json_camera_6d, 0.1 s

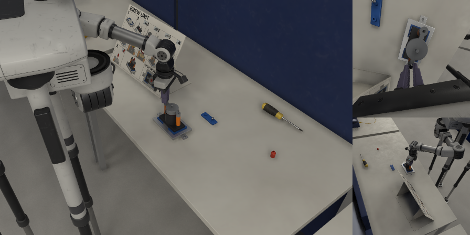R -44 -74 1406, -1 74 67, -39 62 -69, 10. Base. Camera 988, 0 -75 -66
{"arm": {"position": [-0.044, -0.074, 1.406], "rotation": [0.921, 0.272, -0.279, -0.389, 0.616, -0.685], "gripper": 0.010}, "base": [0.000, 0.000, 0.000]}

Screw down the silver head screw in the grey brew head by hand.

{"arm": {"position": [-0.041, -0.069, 1.405], "rotation": [0.610, 0.525, -0.594, -0.792, 0.403, -0.458], "gripper": 0.000}, "base": [0.000, 0.000, 0.000]}
